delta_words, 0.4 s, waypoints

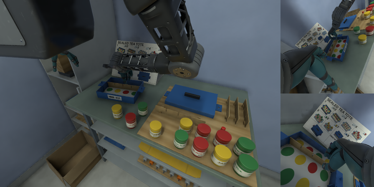R -111 430 745, 2 100 9, 27 -9 96, 24, tips 15 27 124, 24 66 126, 6 66 125, -10 40 66. L -437 288 680, 0 100 0, -86 0 -50, 96, tips 15 12 123, 21 -106 124, 4 -106 125, -13 -107 122. Base. Camera 532, -3 59 81, 100 5 0

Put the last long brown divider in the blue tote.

R right 116 near 108 tipnear 2 cw 6 tipleft 1 open 1t500500500i501500499m500500500r500500500 L right 0 tipaway 0 B500500500
